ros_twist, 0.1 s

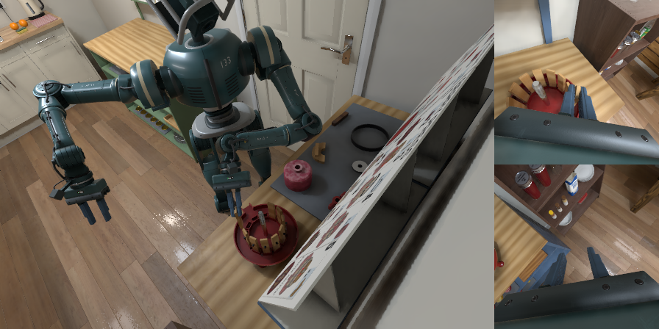R 407 -469 1059, 49 -6 -87, -13 -99 0, 40. L 522 -53 1026, 77 -18 -62, -23 -97 0, 9. Base. Camera 924 -15 1701, -64 5 -76, 26 95 -16

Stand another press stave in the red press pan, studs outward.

right_twist: {linear: {x: 0.000, y: 0.000, z: 0.000}, angular: {x: 0.00, y: 0.00, z: 0.00}}
right_gripper: {position: 0.040}
left_twist: {linear: {x: 0.021, y: 0.004, z: -0.087}, angular: {x: 0.01, y: 0.02, z: -0.04}}
left_gripper: {position: 0.000}
cmd_vel: {linear: {x: 0.000, y: 0.000}, angular: {z: 0.00}}
